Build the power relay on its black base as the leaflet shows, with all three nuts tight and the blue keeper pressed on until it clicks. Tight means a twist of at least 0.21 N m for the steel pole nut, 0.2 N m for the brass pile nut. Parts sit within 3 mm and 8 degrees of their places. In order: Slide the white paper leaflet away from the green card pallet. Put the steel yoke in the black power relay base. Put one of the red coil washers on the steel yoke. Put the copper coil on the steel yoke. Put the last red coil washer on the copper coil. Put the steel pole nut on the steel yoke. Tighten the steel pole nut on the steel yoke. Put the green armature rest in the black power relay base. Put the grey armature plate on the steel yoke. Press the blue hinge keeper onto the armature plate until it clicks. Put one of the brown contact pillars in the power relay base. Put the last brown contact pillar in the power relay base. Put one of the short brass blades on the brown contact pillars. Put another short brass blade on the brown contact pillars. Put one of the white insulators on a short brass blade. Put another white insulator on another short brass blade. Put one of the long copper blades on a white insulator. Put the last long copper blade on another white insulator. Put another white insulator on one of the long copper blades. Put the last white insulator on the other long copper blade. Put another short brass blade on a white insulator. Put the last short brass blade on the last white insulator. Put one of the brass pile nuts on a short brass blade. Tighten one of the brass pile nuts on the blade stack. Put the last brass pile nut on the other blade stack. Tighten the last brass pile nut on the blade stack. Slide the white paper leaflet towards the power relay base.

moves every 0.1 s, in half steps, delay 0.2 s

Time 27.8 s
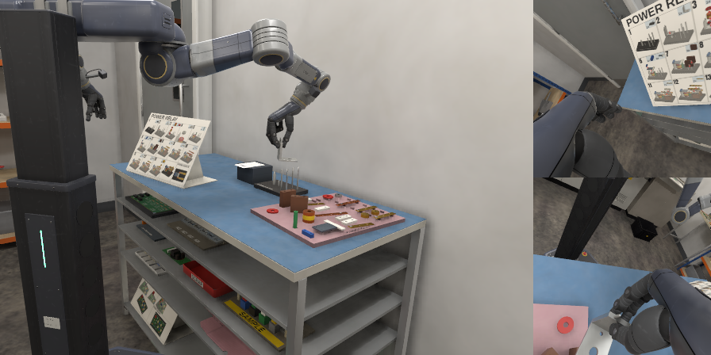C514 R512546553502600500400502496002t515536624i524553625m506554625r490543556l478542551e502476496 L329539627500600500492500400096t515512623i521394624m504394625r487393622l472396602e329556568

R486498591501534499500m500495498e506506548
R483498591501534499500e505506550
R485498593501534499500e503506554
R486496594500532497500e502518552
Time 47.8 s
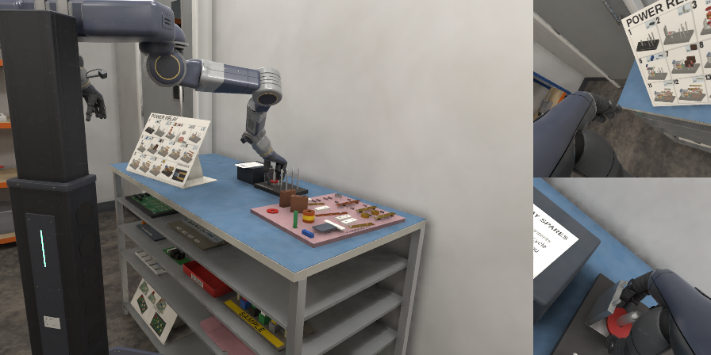C514 R511596620504600503576495564036t514520624i524571626m506572625r489543556l478542551e499502537 L329539627500600500492500400096t515512623i521394624m504394625r487393622l472396602e329556568

Rt501496500r500498506l500499504
Rr500499504l501498506
R499494499r500498507
R499476499l501499502
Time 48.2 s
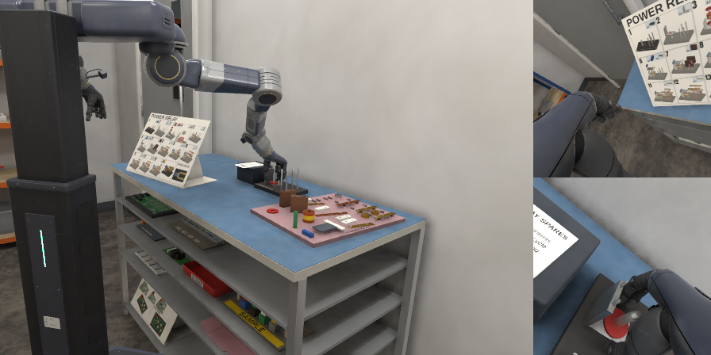C514 R511596620504600503576495565049t515515625i524579626m506578625r490541561l478540556e499502537 L329539627500600500492500400096t515512623i521394624m504394625r487393622l472396602e329556568

R496452498500498500500r500499504l500500502e506464495
R487426495500490500500e509446489
R478410493499484499500r500500502e509430481 Le500500500
R464402490499480501500l501500501e505426479
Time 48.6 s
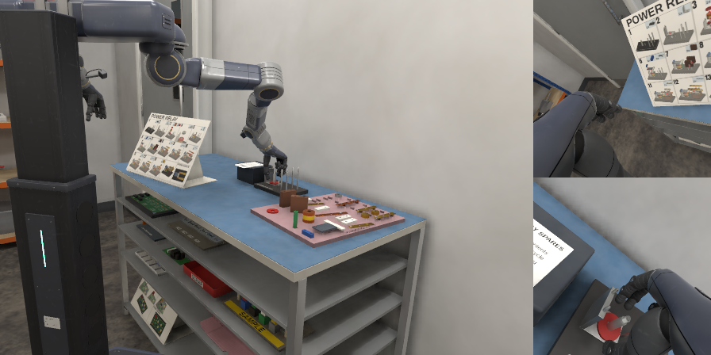C514 R509584620504600503573495568049t515514625i524579626m506578625r490540565l478540559e501494535 L329539627500600500492500400096t515512623i521394624m504394625r487393622l472396602e329556568

R449402489499476501500e501422475
R435408486499474501500
R424416485497472503500e500456470
R416420485497470503500e506488465
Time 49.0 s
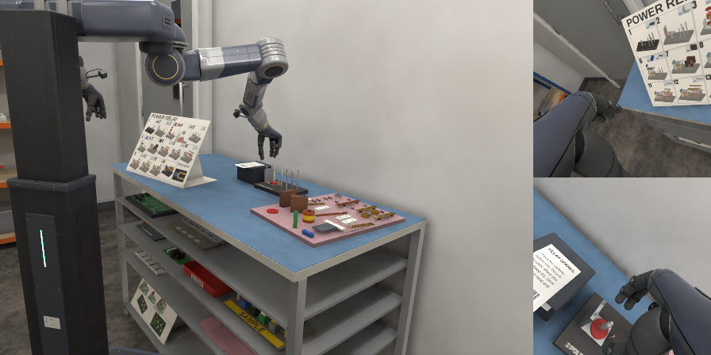C514 R500565618503600503561496579049t515514625i524579626m506578625r490540566l479540560e501477529 L329539627500600500492500400096t515512623i521394624m504394625r487393622l472396602e329556568

R412424483499470501500e507504466
R409424483499470501500e504500478
R407424485499472501500e503504489
R406428486499474501500e503508500
